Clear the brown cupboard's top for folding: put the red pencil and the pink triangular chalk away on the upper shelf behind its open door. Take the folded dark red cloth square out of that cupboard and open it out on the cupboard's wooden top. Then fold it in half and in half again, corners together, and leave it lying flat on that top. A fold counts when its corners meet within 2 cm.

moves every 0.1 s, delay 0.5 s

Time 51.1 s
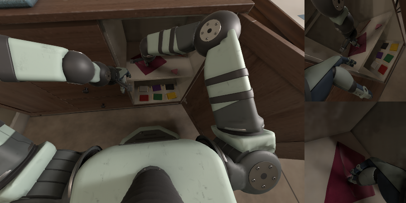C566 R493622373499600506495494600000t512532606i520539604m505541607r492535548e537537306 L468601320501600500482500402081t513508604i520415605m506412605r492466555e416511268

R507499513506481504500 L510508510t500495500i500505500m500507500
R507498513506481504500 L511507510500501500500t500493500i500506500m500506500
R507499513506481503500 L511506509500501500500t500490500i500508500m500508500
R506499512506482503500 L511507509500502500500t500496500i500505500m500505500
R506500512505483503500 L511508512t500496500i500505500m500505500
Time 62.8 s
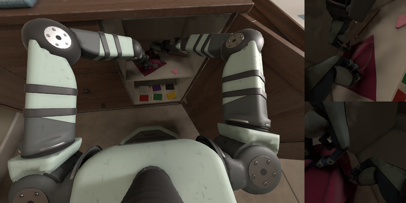C566 R501620390474594523429466562000t512532605i520539604m505541607r492536547e563549311 L491625366500600500482500402000t514462600i520451603m505451602r492465549e447537299

Lt501491497i499507498m500505499
Lm500505498
Li499508497
Lt501490496m500505498
Li499509497
hold
Lm500506497
Lt501489495
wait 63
R501498498 L499498499
R502497497500502500500 L497495497500501500500e494500500
R504496496500504500500 L496492494500502500500
R506496495500506499500 L494489492
R508494492499508499500 L494486489501502500500
R509494489499509499500 L492485486501502500500
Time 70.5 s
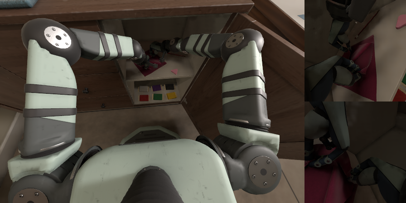C566 R501620390474594523429466562000t512532605i520539604m505541607r492536547e563549311 L491625366500600500482500402000t514462602i521453605m505454604r491464547e447537299

R510493483498509498500 L491486481500502500500
R512492478497509497500 L490486478499502500500
R513491474496510497500 L490486474
R513490471496510497500e510478485 L490486471500501500500
R512489468495509497500 L490487471500501500500
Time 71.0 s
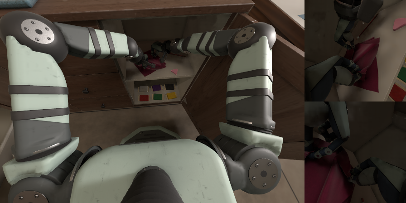C566 R504618387477594524436467569000t512532605i520539604m505541607r492536547e565545310 L488620362500600500479500402000t514462602i521453605m505454604r491464547e443533297

R512488465495508496500 L489487471500501500500
R511486464495506496500 L489486472500502500500
R509485464495504497500 L489486472
R507486464494504497500 L488487472500502500500
R506488463494504497500 L488489473500502500500
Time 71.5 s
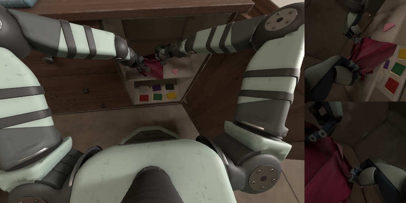C566 R510614374486597522447474581000t512532605i520539604m505541607r492536547e569533303 L483613350500600500477500403000t514462602i521453605m505454604r491464547e434524290

R506488462494503497500 L487489474499502500500
R506487462495503497500 L486488474499502500500e478494480
R505486463495502497500 L483487475
R504485464496501498500 L480486477500501500500
R505482466496501498500e508486475 L477485481500501500500
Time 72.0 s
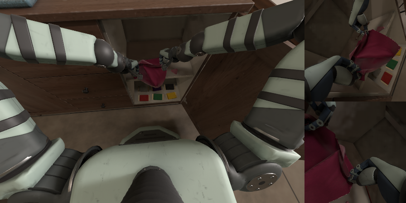C566 R515607356493599514455485588000t512533605i520539604m505541607r492536547e572520293 L477606336500600501474501404000t514462602i521453605m505454604r491464547e425516281

R505481467496500498500e510488474 L475485483500501500500
R504483470497500498500e512493479 L476487486
R503487474497500498500e513498485 L479488488500501501500e474510479
R502491482e511501492 L485491492e478512487
R501494489e508502496 L490495495e485510493
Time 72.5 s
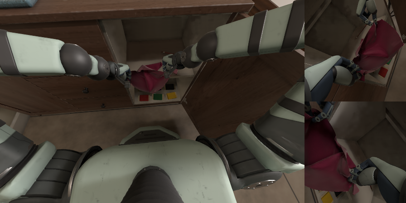C566 R518600336497600506458494590000t512533605i520539604m505541607r492536547e574510280 L468600323501600500471500404000t514462602i521453605m505454604r491464547e414513269

L496498497
R500499498 L499499498
R500500499499500500500
hold
hold
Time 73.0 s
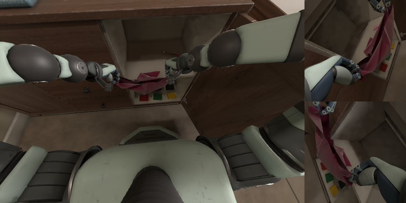C566 R520593323500600501458499591000t512533605i520539605m505541607r492536547e580507270 L457594318500600500470500405000t514462602i521453605m505454604r491464547e400516257

hold
hold
hold
hold
hold
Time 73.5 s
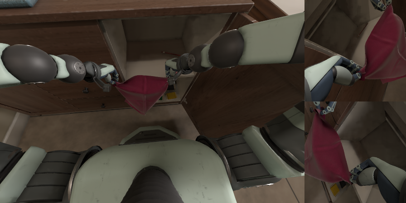C566 R520593323500600500458500591000t512533605i520539605m505541607r492536547e581508270 L456594317500600500470500405000t514462602i521453605m505454604r491464547e398517256

hold
hold
hold
hold
hold
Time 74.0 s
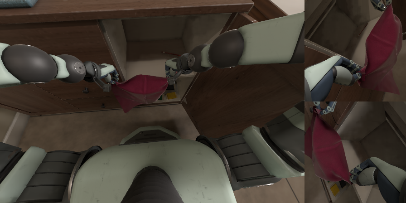C566 R520593323500600500458500591000t512533605i520539605m505541607r492536547e581508270 L457594317500600500470500405000t514462602i521453605m505454604r491464547e398517256

hold
hold
hold
hold
hold
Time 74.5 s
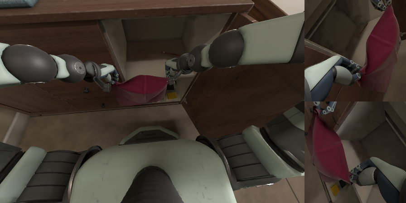C566 R520593323500600500458500591000t512533605i520539605m505541607r492536547e581508270 L457594317500600500470500405000t514462602i521453605m505454604r491464547e398517256

hold
hold
hold
hold
hold
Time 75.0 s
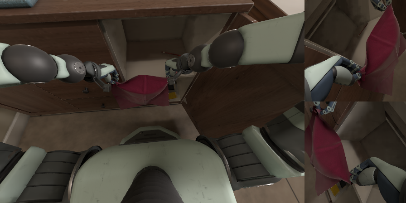C566 R520593323500600500458500591000t512533605i520539605m505541607r492536547e581508270 L457594317500600500470500405000t514462602i521453605m505454604r491464547e398517256

hold
hold
hold
hold
hold
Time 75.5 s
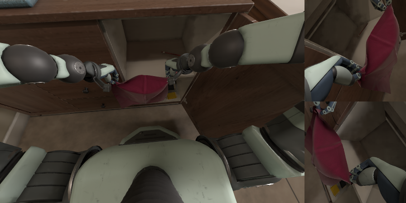C566 R520593323500600500458500591000t512533605i520539605m505541607r492536547e581508270 L457594317500600500470500405000t514462602i521453605m505454604r491464547e398517256

hold
hold
hold
hold
hold
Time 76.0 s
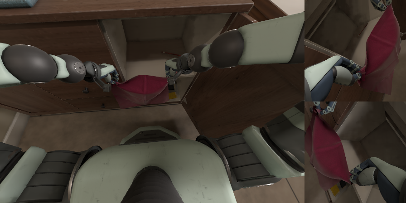C566 R520593323500600500458500591000t512533605i520539605m505541607r492536547e581508270 L457594317500600500470500405000t514462602i521453605m505454604r491464547e398517256

hold
R500498499 L500498500
R500495499e501496501 L500495500e499497501
R500490500e500491502 L500490499e499492501
R500486500e500486502 L500486499e499487501
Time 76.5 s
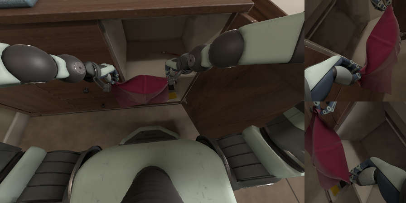C566 R520593323500600500458500591000t512533605i520539605m505541607r492536547e581508270 L457594317500600500470500405000t514462602i521453605m505454604r491464547e398517256

R500483499e500482501 L500482499e500483501
R501479499e500480500 L500479499e500480500
R501475500e501478498 L501475500e500478499
R500473500e501478497 L501473500e500477498
R500476499e500479499 L500476499e500478498
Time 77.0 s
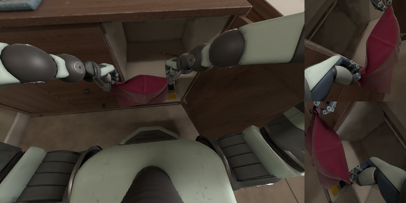C566 R520593323500600500458500591000t512533605i520539605m505541607r492536547e581508270 L456594317500600500470500405000t514462602i521453605m505454604r491464547e398518256

R500478499e500479501 L500479499e500479500
R500479499e500479501 L500480499e499480501
R500478499e500479501 L500478500e500479501
R500478499e500479501 L500477499e500479500
R500479499e500479501 L500479499e500479500
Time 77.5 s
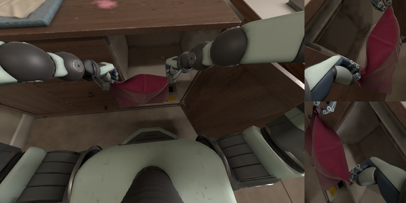C566 R520591323500600500458500591000t512533605i520539605m505541607r492536547e582508269 L457592317500600500470500405000t514462602i521453605m505454604r491464547e398518256

R500479500e500479501 L500479499e500479500
R500479500e500479501 L500479500e500479501
R500479499e500479501 L501479500e500479501
R501478499e500479500 L501478499e500480500
R501478499e500479500 L500478499e499479500
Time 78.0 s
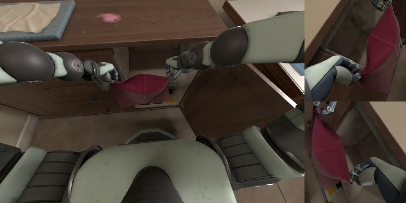C566 R520591323500600500458500591000t512533605i520539605m505541607r492536547e582509269 L456592317500600500470500405000t514462602i521453605m505454604r491464547e398518256

R500479499e500479501 L500478499e499479500
R500480499e499480502 L500480499e500480501
R500480499e500480501 L501480499e500480501
R500478499e500479500 L500478499e500479500
R500479499e500479501 L500479499e500479500
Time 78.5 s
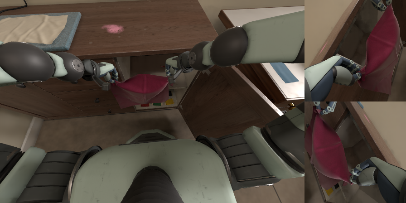C566 R520591323500600500458500591000t512533605i520539605m505541607r492536547e582508268 L457592317500600500470500405000t514462602i521453605m505454604r491464547e398518255

R500478500e500479501 L500478500e500479500
R500480500e500480501 L501480499e500480501
R501479499e500480500 L501479499e500480501
R501479499e500479501 L500479499e499480501
R500478499e500479501 L500478499e499479500
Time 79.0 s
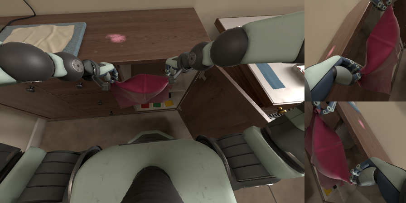C566 R520591322500600500458500591000t512533605i520539605m505541607r492536547e582508268 L456592317500600500470500405000t514462602i521453605m505454604r491464547e398518255

R500479499e500480502 L500479499e500479501
R500478499e500479501 L500479499e500479500
R500478499e500479500 L500478500e500479501
R500479499e499479501 L500479500e500479501
R500480499e499479502 L501480499e500480501
